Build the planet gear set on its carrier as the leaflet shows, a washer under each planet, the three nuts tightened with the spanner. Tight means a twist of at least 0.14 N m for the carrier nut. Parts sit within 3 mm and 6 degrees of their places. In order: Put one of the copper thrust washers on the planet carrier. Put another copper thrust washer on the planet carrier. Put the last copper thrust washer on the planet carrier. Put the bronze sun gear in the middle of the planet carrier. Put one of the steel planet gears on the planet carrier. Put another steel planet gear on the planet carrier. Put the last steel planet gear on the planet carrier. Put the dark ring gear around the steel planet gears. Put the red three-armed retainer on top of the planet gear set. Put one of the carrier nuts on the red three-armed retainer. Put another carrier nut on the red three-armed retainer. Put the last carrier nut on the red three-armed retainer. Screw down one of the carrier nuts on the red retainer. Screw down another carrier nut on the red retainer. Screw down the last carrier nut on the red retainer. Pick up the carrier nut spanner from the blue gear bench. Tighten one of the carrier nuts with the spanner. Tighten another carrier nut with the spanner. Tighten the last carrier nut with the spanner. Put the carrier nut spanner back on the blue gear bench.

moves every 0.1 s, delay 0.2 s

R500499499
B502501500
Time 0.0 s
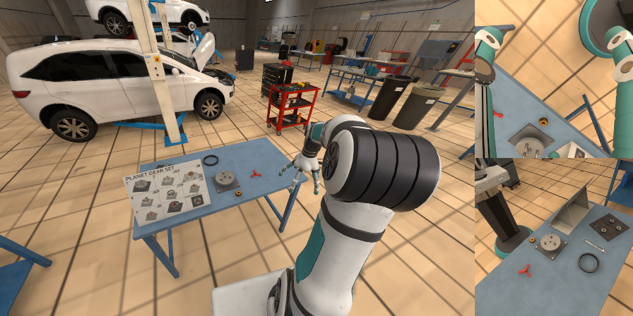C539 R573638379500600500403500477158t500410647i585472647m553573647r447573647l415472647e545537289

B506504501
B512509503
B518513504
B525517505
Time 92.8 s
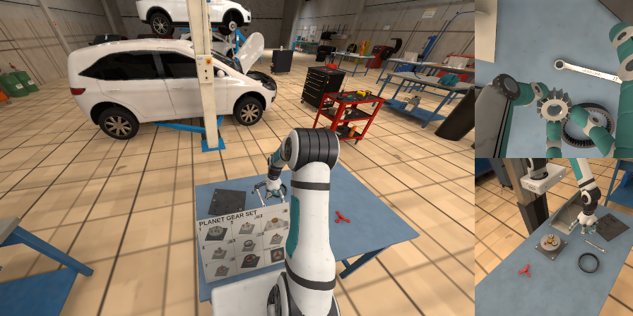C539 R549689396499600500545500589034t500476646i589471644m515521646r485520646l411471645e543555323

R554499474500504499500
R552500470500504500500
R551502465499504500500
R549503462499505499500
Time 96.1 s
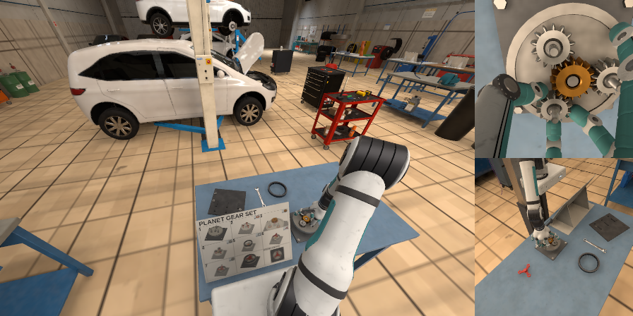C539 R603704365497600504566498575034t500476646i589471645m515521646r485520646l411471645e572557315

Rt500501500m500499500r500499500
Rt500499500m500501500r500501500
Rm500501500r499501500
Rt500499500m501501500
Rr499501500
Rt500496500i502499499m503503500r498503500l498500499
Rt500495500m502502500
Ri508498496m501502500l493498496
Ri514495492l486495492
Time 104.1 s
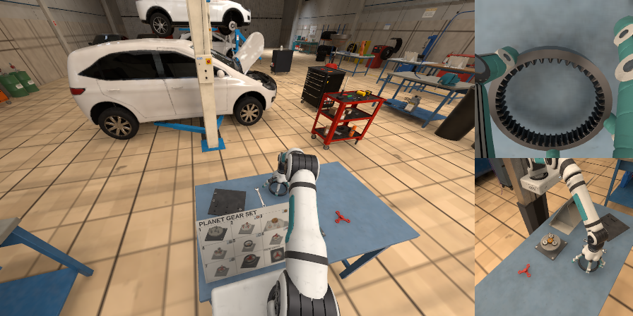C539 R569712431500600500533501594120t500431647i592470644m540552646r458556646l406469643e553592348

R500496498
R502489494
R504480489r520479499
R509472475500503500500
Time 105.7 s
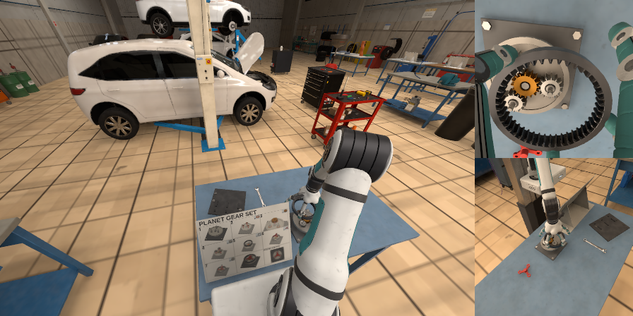C539 R592690373500600500559500581124t500429647i589471645m541553646r457558646l406469643e561551313

R502507493m480483498r521478498
R500505498
hold
hold
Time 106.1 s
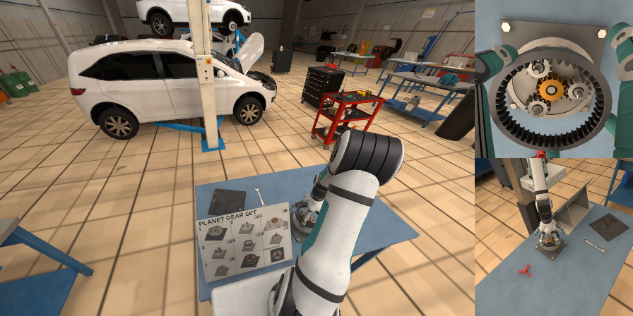C539 R594694368500600500560500580124t500429647i589471645m541554646r457558646l406469643e563551312

hold
R498502499500503500500
R498508499500505500500
R498510499500504500500
R500509499r522478498
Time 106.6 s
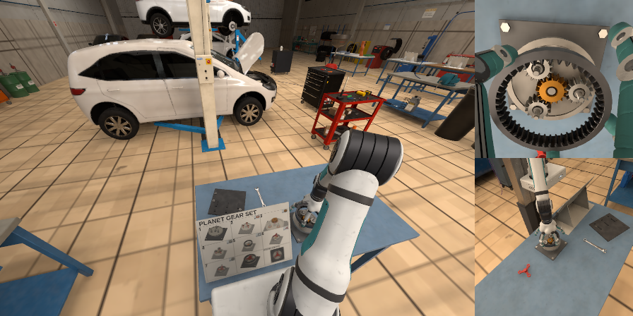C539 R594695368500600500561500579124t500429647i589471645m541554646r457558646l406469643e563552313

R500509498
R500508498
R499507499
R499506499
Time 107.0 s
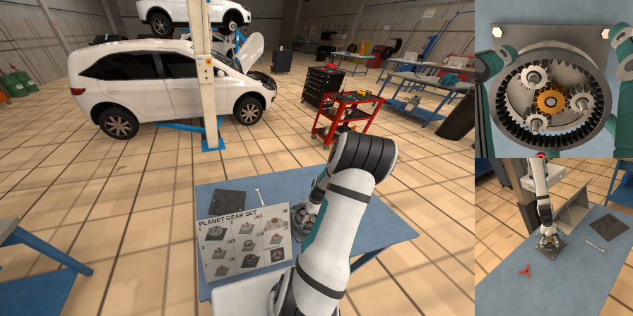C539 R593701368500600500564500577124t500429647i589471645m541554646r457558646l406469643e565555316

R500503499
hold
hold
Rm479483498r523478498
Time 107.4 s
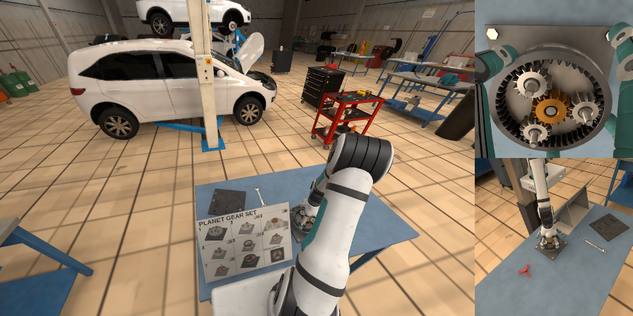C539 R593703368500600500564500577124t500429647i589471645m541554646r457558646l406469643e566556317

R500499499t500521499m486486500r516483500
Rt500507500m495496500r506494500
Rt500499500m500501500r500501500
hold
Rm500501500r500501500
Rt500500501
Rt500498500i502500499m502503500r498502500l499500499
Rt500496500m502504500r497503500
R499498499t500497500m502503500r498503500
R499489499i510497495m502504500r500501500l491497494
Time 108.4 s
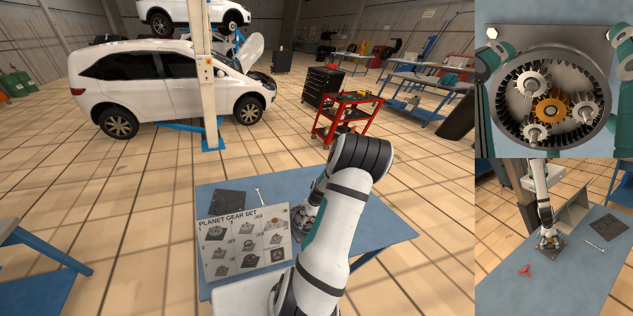C539 R594703368500600500564500577132t500426647i590471644m543557646r455561646l406469643e566556318

R500480499t500498500i522492485m501502501r502499501l482494486
R503477499500499500500t500501499i520493486m500502500
R507481499500498500500t500503499m498499500r503497500l490497492
R513489501500496500500t500506500m497497500r503496500
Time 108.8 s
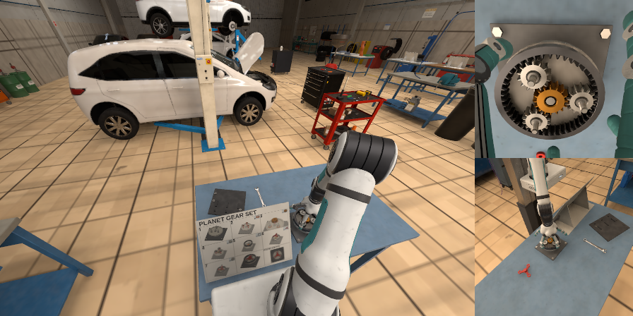C539 R594697368500600500564500577137t500423647i608465633m545561647r455562647l391465632e564553314

R517496502500494500500t500506500m496495500r504496500
R519500503500493500500t500508500r503496500
R520501502500493500500t500508500m497495500r504495500
R520501502500493500500t500507500m497496500r505493500
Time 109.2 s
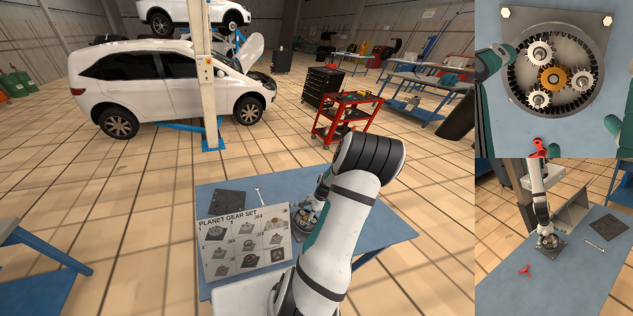C539 R600694369500600500558500581126t500429646i613463629m541557647r458558647l387463629e565552313

R520501502500493500500t500506500m496495500r503495500
R520501502500493500500t500506500m495494500r504494500
R520501502500493500500t500506500m494492500r504495500
R521501503500493499500t500506500m494491500r505493500
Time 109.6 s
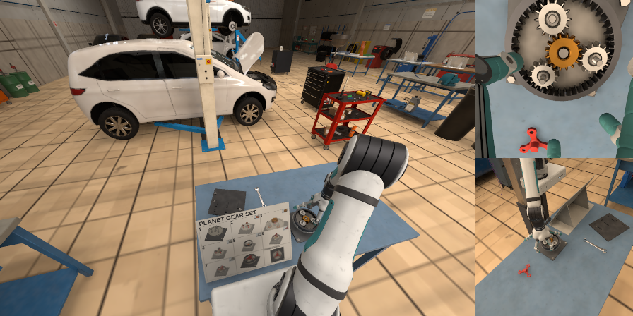C539 R608695370499600500549501587110t500438646i613463629m538552647r463551646l387463629e570555314

R520502503500493499500t500506500m494491500r506492500
R519503502500493500500t500507500m493491500r506491500
R520503502500493500500t500509500m494491500r507491500
R524503503501492500500t500510500m494492500r507491500
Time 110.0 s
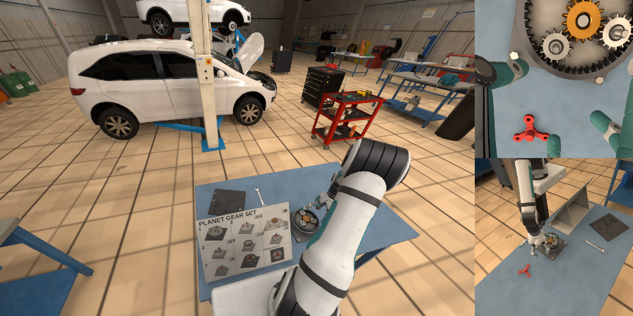C539 R617696372500600499539501592090t500446646i613463629m530542647r469543647l387463629e574559316

R527504503501491500500t500511500m497496500r506492500
R531505503500490499500t500511500m497496500r506492500
R535506504500488499500t500510500m496495500r503496500
R534508505500487500500t500510500m495493500r503496500
